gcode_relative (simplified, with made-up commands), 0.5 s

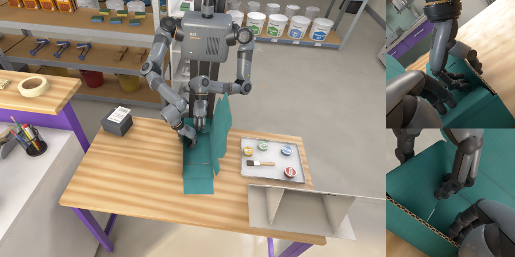R 628 -30 821, 2 -15 -99, -9 98 -15, 26, tips 17 24 123, 25 65 124, 6 68 124, -14 63 121. L 528 14 856, 9 1 -100, -99 -14 -9, 47, tips 16 -14 124, 26 -77 125, 6 -79 124, -15 -75 121. Base. Camera 1391 76 1752, -68 -6 -73, -13 99 3

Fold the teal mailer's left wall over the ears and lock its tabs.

T1 G91 G1 X0.0 Y0.0 Z0.0 A0.0 B0.0 C0.0 S26.9
T2 G91 G1 X-3.0 Y-0.8 Z-5.8 A-1.4 B7.1 C-0.5 S30.8
T2 M100 (thumb) 0.7 0.8 0.3
T2 M100 (index) -0.1 1.3 0.2
T2 M100 (middle) 0.0 2.1 -0.1
T2 M100 (ring) 0.2 0.9 0.1
